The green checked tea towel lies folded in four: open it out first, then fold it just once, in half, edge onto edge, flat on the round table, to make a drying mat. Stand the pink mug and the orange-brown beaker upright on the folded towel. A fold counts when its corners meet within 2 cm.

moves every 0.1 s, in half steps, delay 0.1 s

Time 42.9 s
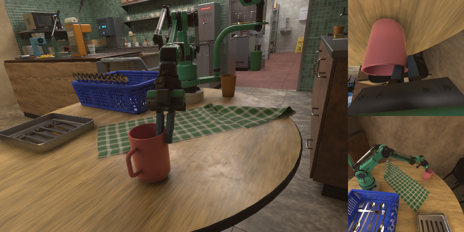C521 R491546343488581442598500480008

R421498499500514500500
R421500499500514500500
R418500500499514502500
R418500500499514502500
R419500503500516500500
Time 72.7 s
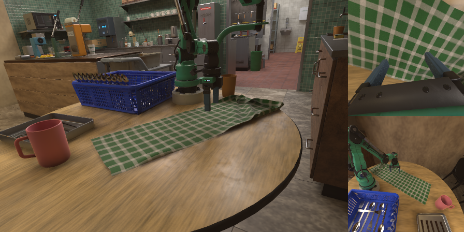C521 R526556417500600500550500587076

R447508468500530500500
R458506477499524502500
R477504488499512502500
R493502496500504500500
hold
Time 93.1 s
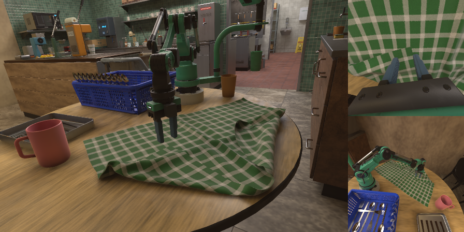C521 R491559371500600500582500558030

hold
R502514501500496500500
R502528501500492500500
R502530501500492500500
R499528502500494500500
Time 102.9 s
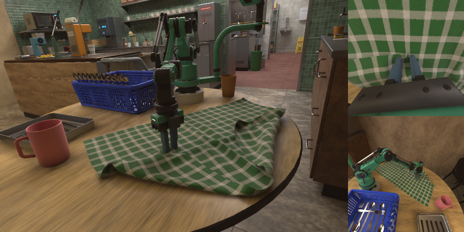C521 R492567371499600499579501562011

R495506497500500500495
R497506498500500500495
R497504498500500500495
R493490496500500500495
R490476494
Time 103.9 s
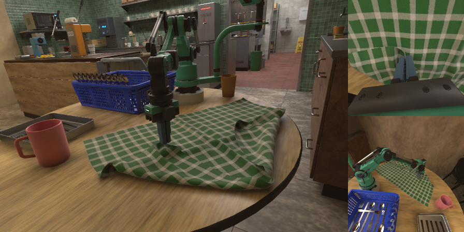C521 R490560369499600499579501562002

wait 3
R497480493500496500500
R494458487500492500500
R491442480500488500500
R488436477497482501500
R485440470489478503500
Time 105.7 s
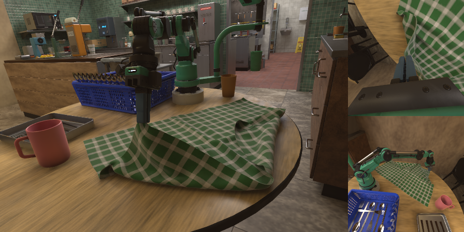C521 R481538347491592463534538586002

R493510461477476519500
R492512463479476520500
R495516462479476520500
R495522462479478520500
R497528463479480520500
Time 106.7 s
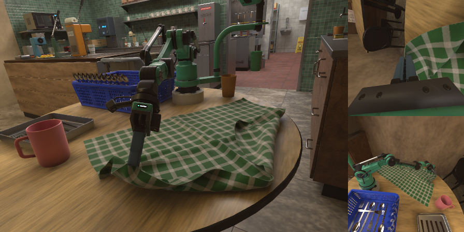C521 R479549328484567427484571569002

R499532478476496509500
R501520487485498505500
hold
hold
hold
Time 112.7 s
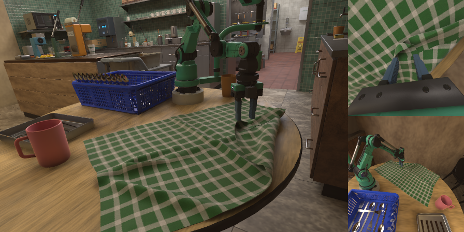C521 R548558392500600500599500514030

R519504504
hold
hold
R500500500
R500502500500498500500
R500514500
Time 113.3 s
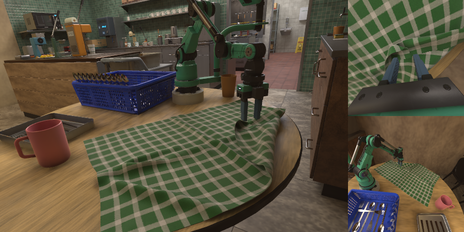C521 R551559392499600500597501522030

R498526499501500498500
R498530499
R498528499
R500524500
R500520500
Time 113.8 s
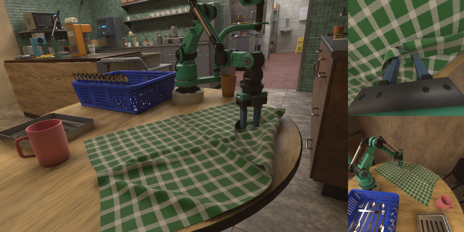C521 R551565392500600500597500523030

hold
R501504498
R500504500500500500490
R500502500
hold
hold
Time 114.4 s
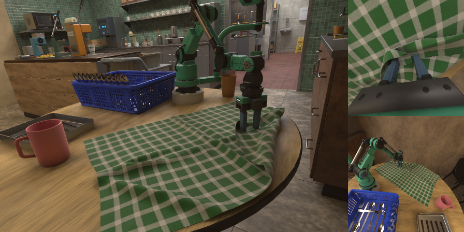C521 R551567392500600500597500523022

R498502499500500500490
hold
R497504498500500500493
R497504498500500500493
R498504499500500500504
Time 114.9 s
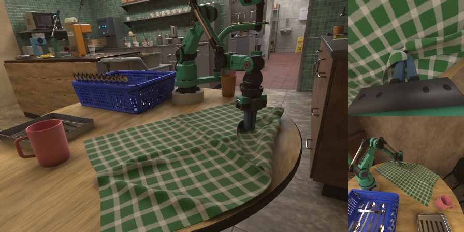C521 R551567392500600500597500523004

R498504499500500500495
hold
hold
hold
R498500499
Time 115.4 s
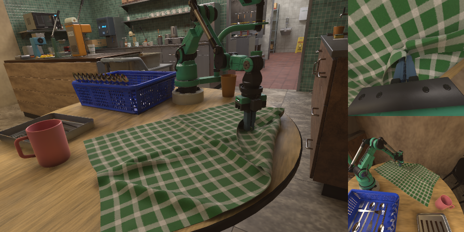C521 R550567392500600500597500523002

R496490500
R494476499
R492464498
R489456498
R491460499
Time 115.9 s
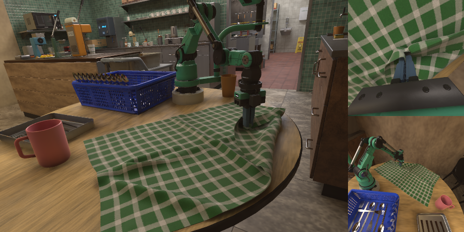C521 R549563392500600500597500523002

R494470499
hold
R498496499
R500498500
hold
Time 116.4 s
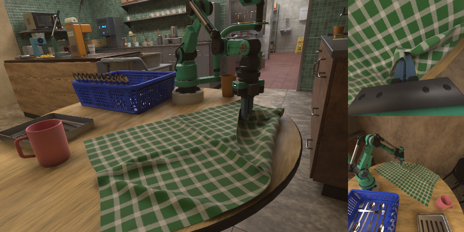C521 R548556391500600500597500523002

hold
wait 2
R507480497500494500500
R514458492500486500500
R521446489500478500500
R527444486500472500500
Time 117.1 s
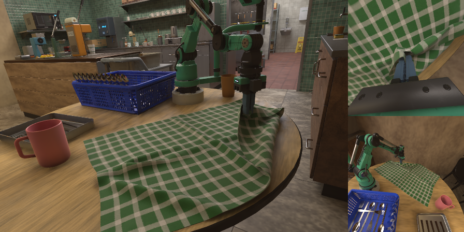C521 R549553391500600500597500526002

R534448483500466500500
R537454481498464499500
R540462480498462499500
R540472480498464499500
R538480479497462498500
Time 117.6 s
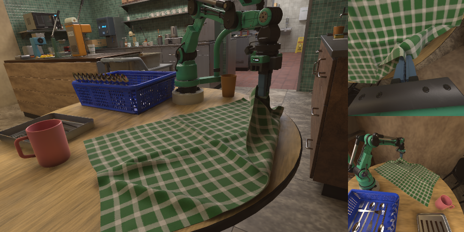C521 R558539386500600500584500554002

R537486481493462496500
R536490482492464498500
R539494482492462498500
R542498481492462498500
R541500483490464497500
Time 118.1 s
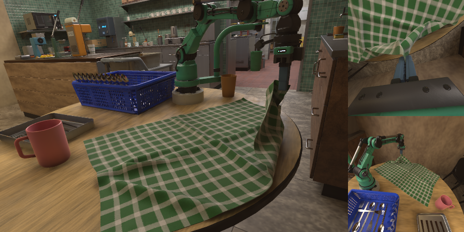C521 R568535381502600495561503579002

R541502483489464496500
R539504482486466496500
R539506482483466497500
R538510483481466496500
R538512483481466496500
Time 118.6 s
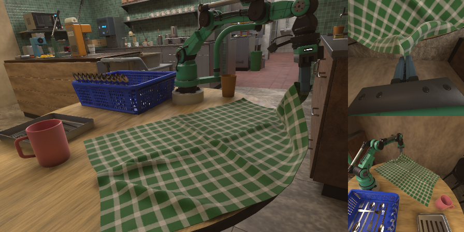C521 R579536376508599486533511594002

R538514483483468494500
R540516484483466494500
R537518485480468495500
R540522484479468497500
R541528483479470497500
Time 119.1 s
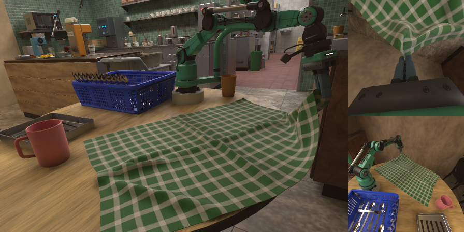C521 R589540372519594473505526596002

R542534485479470497500
R542538485476470497500
R542540485476470497500
R540542484476472497500
R536542487475478494500
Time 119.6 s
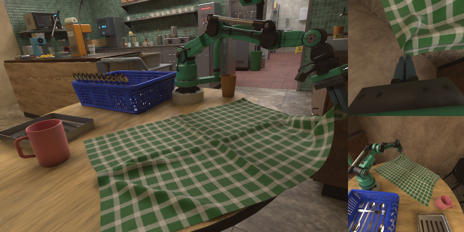C521 R600549368530587461480546587002

R533540487476486490500
R530538490479490488500
R525532494485494491500
R515520495490496494500
hold
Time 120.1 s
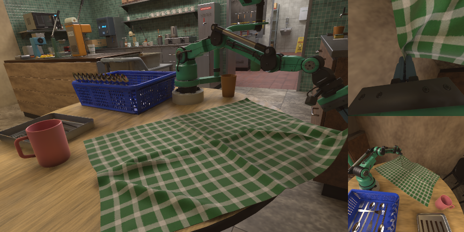C521 R607558365542577451473562574002

hold
hold
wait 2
R494482510506498506500
R486464520511496513500
R475448529518494520500
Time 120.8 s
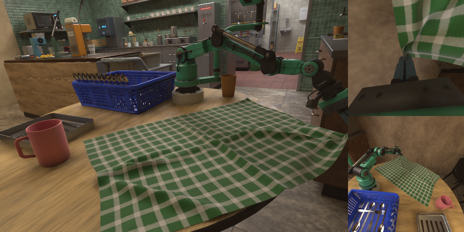C521 R608559365543576450472563572002

R468440537521492524500
R463438543521490527500
R459442548523488528500
R458450550524488526500
R456454553524488526500
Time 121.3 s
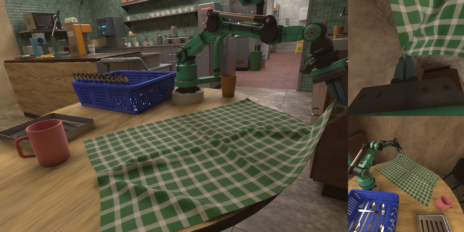C521 R600544375528591468455542579002

R453460558522486525500
R447466564522482525500
R443476568523482523500
R440484573522482522500
R440496573517480518500
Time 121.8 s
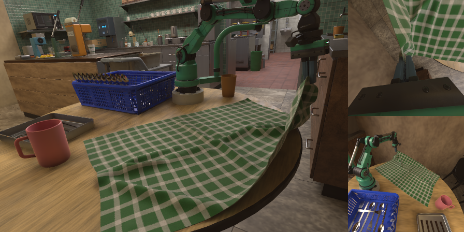C521 R587534391509599490438513577002

R436504576513480513500
R436516576508480507500
R436528576501480503500
R437540577500480500500
R440552573500480500500
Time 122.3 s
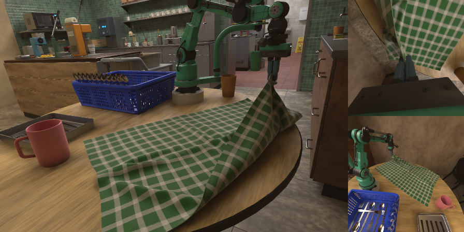C521 R570536411500600500424500565002

R446562566502482501500
R451568559502484501500
R457566551500488500500
R464560544500490500500
R472550535
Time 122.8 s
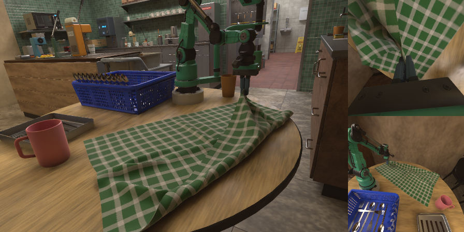C521 R556552428500600500415500553002

R477544526500496500500
R482538522
R484530519500498500500
R491516511
hold
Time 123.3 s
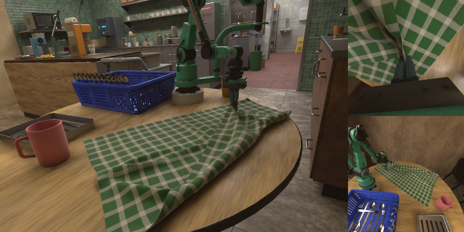C521 R550563435500600500413500550002

hold
R500500500
hold
R500500500500500500526
hold
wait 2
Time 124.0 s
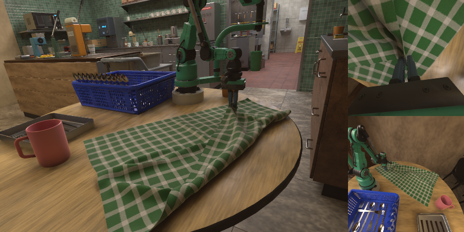C521 R550564435500600500413500550016

hold
hold
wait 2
R501478498
R498456492500500500503
R485450467
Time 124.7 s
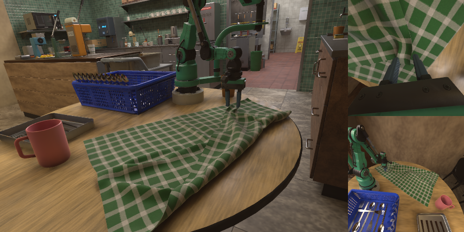C521 R550562435500600500413500550028

R470454438500498500500
R459470417
R453482404500496500500
R451492398
R451494398499496502500
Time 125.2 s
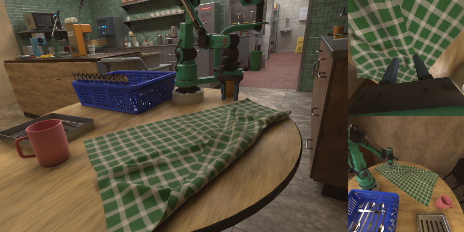C521 R542552419501600501413500548031

R451498398
R451502396496496502500
R453506395495496501500
R453508395495496501500
R453510395493496503500
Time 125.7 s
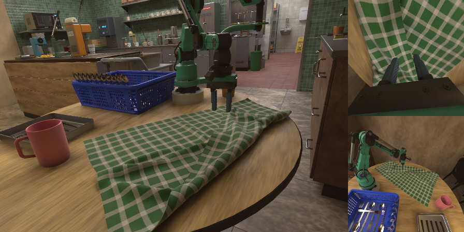C521 R531552395500600500411500546031

R457514397
R459514398495496504500
R461514406493496503500
R468512425
R478508447497498501500
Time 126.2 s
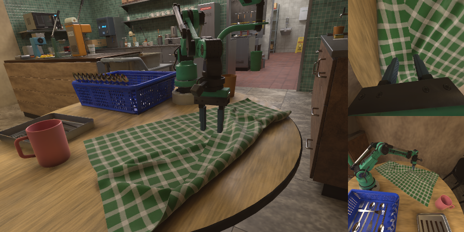C521 R518554366497600495410500543031

R491506472
R497504489
hold
R500500500
R498502499497500501500
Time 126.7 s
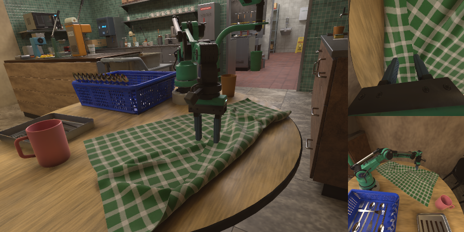C521 R515556358497600494409500542031

R491508488492500502500
R482516475485500505500
R477522468481500508500
R477526468481500508500
R482532475485500505500
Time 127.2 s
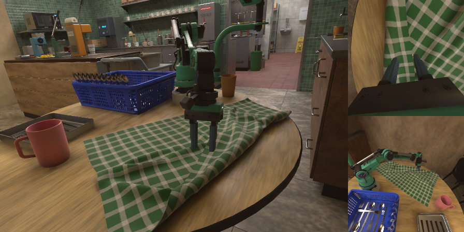C521 R511559353493598484409501542031

R487536483491500504500
R493534491
R498528496
R500516500
hold
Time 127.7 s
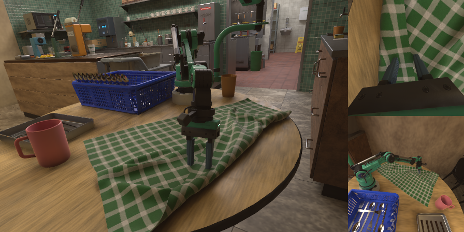C521 R509567350491597478409501542031

R500504500499500502490
hold
hold
hold
hold
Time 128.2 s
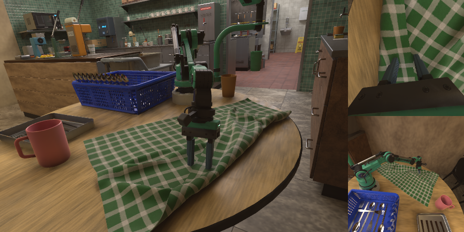C521 R509567350491597477409501542024

hold
R500504500500500500490
R502504501
R503504499500500500493
R504504498
